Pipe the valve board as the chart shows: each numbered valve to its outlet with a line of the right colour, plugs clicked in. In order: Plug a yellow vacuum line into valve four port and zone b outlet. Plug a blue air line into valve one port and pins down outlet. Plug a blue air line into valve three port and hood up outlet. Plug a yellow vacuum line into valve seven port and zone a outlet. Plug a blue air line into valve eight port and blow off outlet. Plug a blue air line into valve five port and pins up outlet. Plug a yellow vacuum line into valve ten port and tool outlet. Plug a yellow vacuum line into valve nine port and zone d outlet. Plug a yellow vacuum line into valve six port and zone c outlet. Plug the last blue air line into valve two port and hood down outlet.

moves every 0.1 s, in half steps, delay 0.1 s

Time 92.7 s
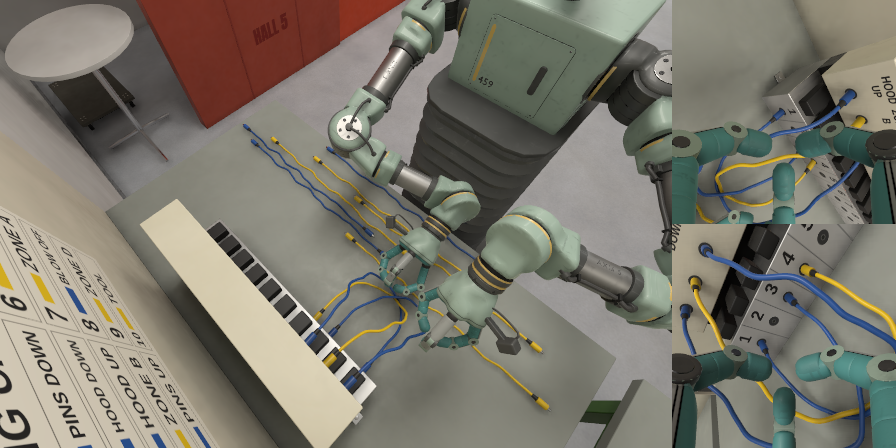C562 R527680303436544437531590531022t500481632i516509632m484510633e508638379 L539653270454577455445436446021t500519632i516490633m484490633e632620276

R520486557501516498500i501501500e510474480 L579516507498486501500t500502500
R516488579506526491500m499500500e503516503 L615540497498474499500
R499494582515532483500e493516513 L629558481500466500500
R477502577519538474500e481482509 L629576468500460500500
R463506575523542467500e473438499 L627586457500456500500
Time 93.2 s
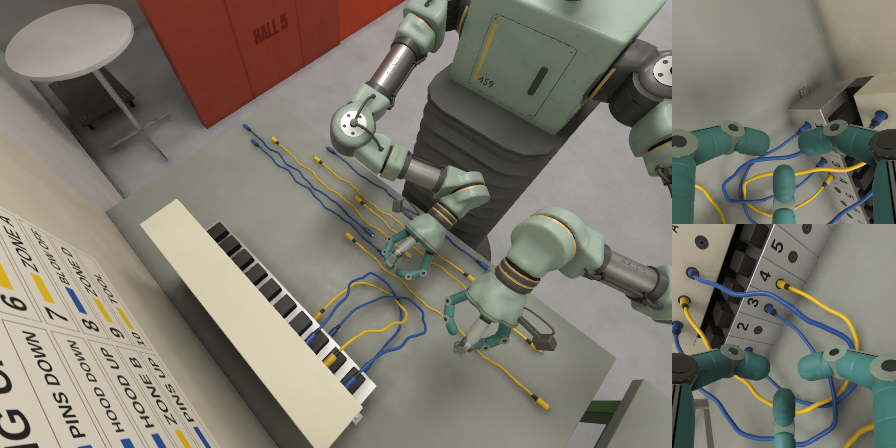C562 R528679314431549447540587530025t500479632i518510632m482510633e509632375 L556659268460576449453435440026t500521633i518490633m482490633e643621276

R460508572519552466500e479402484 L621588458500448500500
R461512570518562465500e486408484 L617588459498438499500
R467518564512570472500 L604580466498428499500
R471522556506576477500 L591572470498420499500
R475524547503580482500 L575560476498418499500
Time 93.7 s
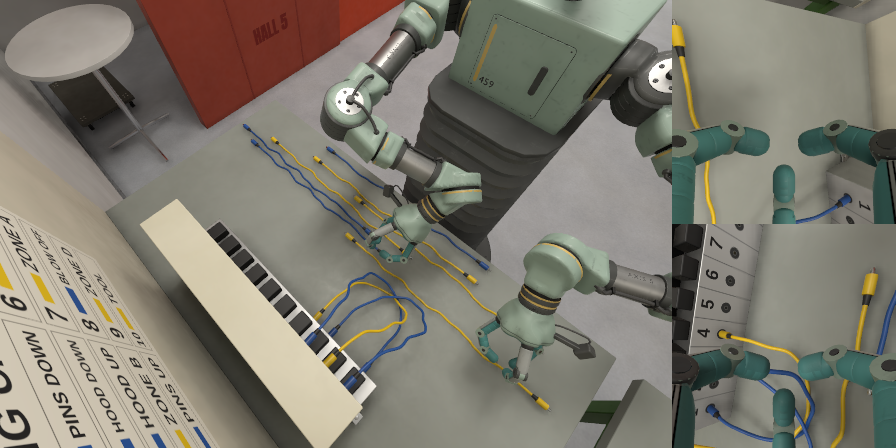C562 R521682328430569481567572518025t500479632i518510632m482510633e505617373 L581677259483576437480435426026t500521633i518489633m482489633e658627279

R477526539501580488500 L563552482498416499500
R479526534500580492500 L557544482496416499500
R482528530499580496500e523504483 L550540482496416499500
R485526527499580498500 L544536483496416499500
R486524523501580498500 L540530484498418499500
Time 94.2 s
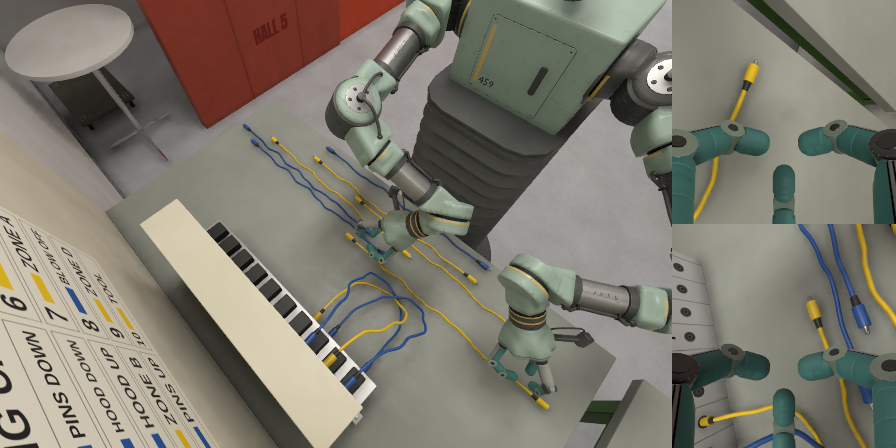C562 R517688336435574515572567483025t500479632i518510632m482510633e509613370 L593687255516575436519434427026t500521633i518489633m482489633e652633280

R486522521500574500500e520522489 L535526486498422499500
R489520518500566500500e516526494 L532520490498430499500e449484490
R492516516500552500500 L525516492499444498500e457480491
R493510511500538500500 L518508494499460498500
L511502499500476500500
